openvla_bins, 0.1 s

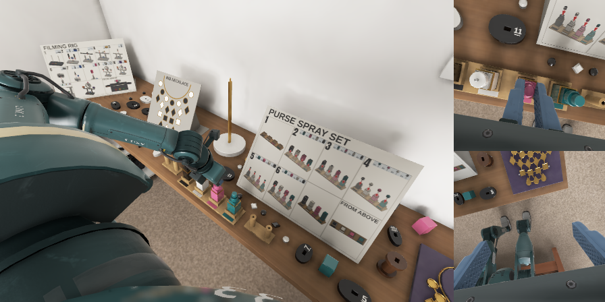R 410 150 148, 0 74 67, 74 45 -50, 110. L -31 87 668, 27 46 84, 76 44 -49, 14. Base. Head 42 42. Camera 623, 0 -74 -67

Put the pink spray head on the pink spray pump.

128 128 128 128 128 128 255 128 130 129 128 128 128 0 128 128 128 128 128
